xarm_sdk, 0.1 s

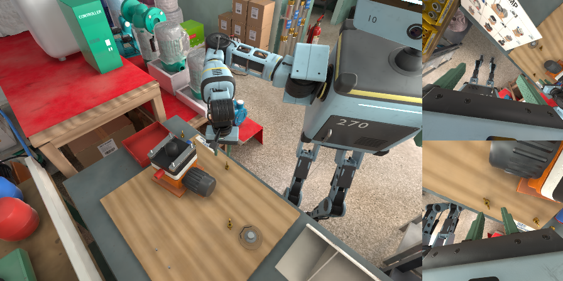R 266 -481 117, 0 1 -100, 17 -98 -1, 36. L 431 -20 479, 0 0 -100, 0 -100 0, 110. Base. Camera 782 -348 772, -64 -22 -74, -28 96 -3
right.set_servo_cartesian([266.1, -480.6, 116.9, -179.7, 0.0, 10.0])
right.set_gripper_position(279)
left.set_servo_cartesian([431.5, -20.1, 479.5, 179.9, 0.0, 0.1])
left.set_gripper_position(850)
base.move(0.0, 0.0, 0.0)

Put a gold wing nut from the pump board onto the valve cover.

right.set_servo_cartesian([263.2, -464.6, 74.9, -179.7, 0.0, 14.5])
left.set_servo_cartesian([431.6, -20.3, 479.2, 179.9, 0.0, 0.1])
base.move(0.1, -0.1, 0.0)
